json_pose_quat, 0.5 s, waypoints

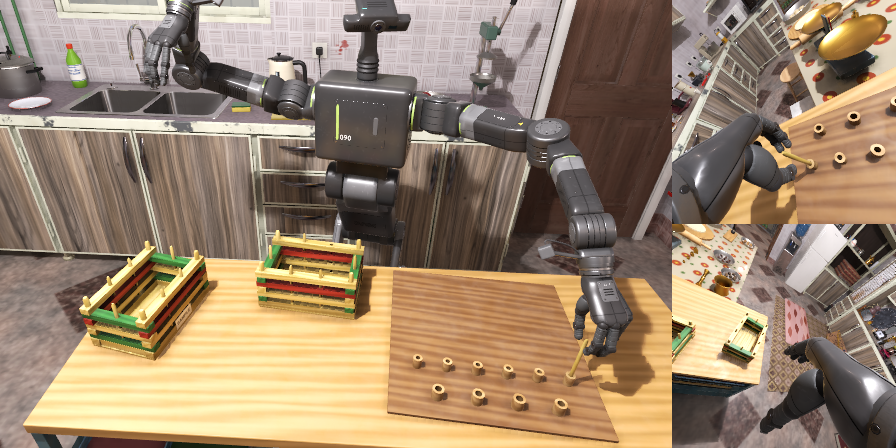R 310 -426 503, 0 0 -100, 99 -14 0, 96, tips 15 -12 123, 21 106 124, 4 106 125, -13 107 122, -28 104 102. L 587 587 131, 0 0 -100, -92 -40 0, 25, tips 15 -27 124, 23 -67 125, 6 -67 125, -10 -40 66, -21 -39 59. Base. Camera 1331 257 806, -82 -21 -54, -26 97 2
{"right": {"position": [0.310, -0.426, 0.503], "rotation": [0.002, -0.756, -0.655, -0.001], "gripper": 0.096, "thumb": [0.015, -0.012, 0.123], "index": [0.021, 0.106, 0.124], "middle": [0.004, 0.106, 0.125], "ring": [-0.013, 0.107, 0.122], "little": [-0.028, 0.104, 0.102]}, "left": {"position": [0.587, 0.587, 0.131], "rotation": [0.002, 0.837, -0.547, 0.001], "gripper": 0.025, "thumb": [0.015, -0.027, 0.124], "index": [0.023, -0.067, 0.125], "middle": [0.006, -0.067, 0.125], "ring": [-0.010, -0.040, 0.066], "little": [-0.021, -0.039, 0.059]}, "base": [0.000, 0.000, 0.000]}

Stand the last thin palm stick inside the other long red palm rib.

{"left": {"position": [0.587, 0.587, 0.132], "gripper": 0.014, "thumb": [0.015, -0.032, 0.125], "index": [0.023, -0.060, 0.125], "middle": [0.006, -0.058, 0.125]}}
